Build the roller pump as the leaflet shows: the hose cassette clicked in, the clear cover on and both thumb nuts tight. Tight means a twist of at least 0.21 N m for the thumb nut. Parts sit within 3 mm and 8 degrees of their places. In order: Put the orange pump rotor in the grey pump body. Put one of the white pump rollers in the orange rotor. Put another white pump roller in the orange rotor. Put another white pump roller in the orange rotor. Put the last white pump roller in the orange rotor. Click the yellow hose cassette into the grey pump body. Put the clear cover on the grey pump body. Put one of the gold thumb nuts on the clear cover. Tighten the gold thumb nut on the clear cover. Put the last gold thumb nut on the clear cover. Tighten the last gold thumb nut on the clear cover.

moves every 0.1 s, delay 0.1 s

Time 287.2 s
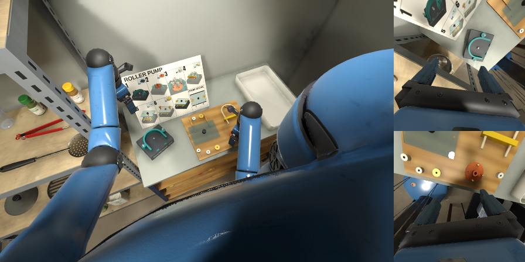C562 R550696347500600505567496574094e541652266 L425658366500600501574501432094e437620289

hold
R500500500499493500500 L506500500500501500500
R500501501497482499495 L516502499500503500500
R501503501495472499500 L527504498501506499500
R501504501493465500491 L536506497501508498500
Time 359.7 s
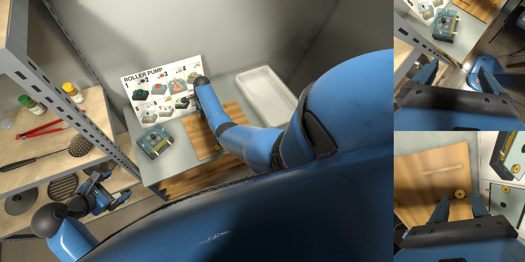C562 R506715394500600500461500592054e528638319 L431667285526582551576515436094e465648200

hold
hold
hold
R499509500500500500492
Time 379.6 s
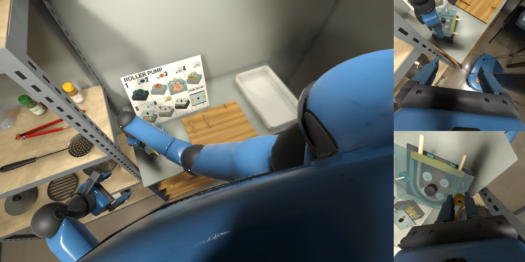C562 R434707341500600500459500409027e500638298 L430667285526582551576515436094e465648200

R499499501500554500514
R499499501500554500509
R499499501500546500500
R499499501500508500500
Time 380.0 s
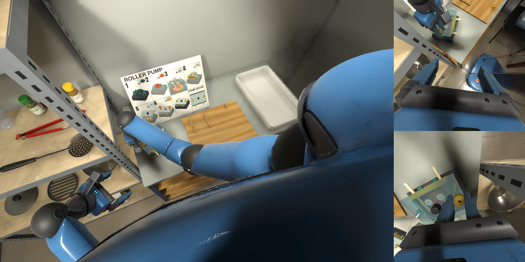C562 R434707341500600500405500467027e500638299 L431667285526582551576515436094e465648201

R499499501500467500500
R499499501500449501500
R500500500500445500500
R501500500501446500500
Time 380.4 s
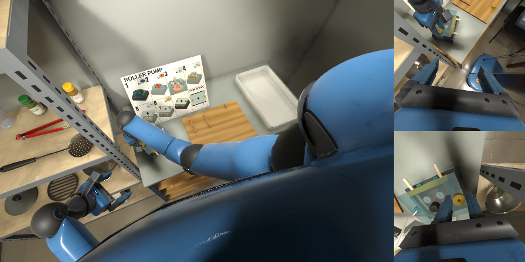C562 R434707342500600500430500428036e500638299 L431667285526582551576515436094e465648200

R500500500500447500500
R500500500500446500500
R500500500500446500500
R501500500500446500500
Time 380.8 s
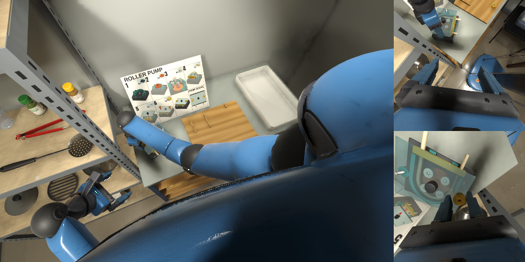C562 R434707342500600500506500400036e500638299 L431667285526582551576515436094e465648200

R500500500500446500500
R500500500500446500500
R500499500500447500500
R500499500500447500500
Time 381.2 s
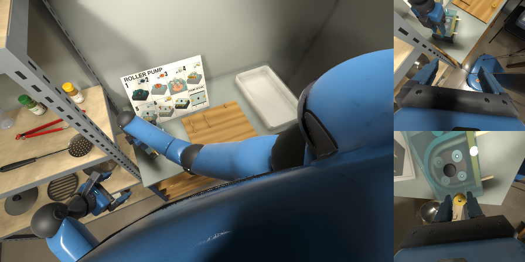C562 R434707342500600500578500437036e500638299 L431667285526582551576515436094e465648200

R500500500500446500500
R500500499500446500500
R500499500500446501484
R500500500500446501500
